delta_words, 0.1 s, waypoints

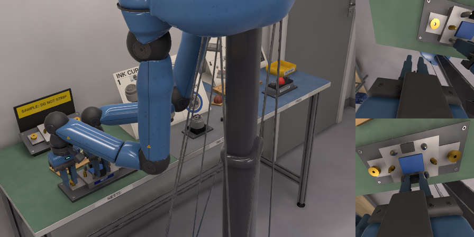R -326 907 1225, 0 100 0, 78 0 62, 25. L -403 850 1095, 0 100 0, 78 0 63, 18. Base. Camera 968, -2 50 87, 100 5 0

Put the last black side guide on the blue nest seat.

R down 4 tipaway 0 open 10 L right 0 tipaway 0 B500500500
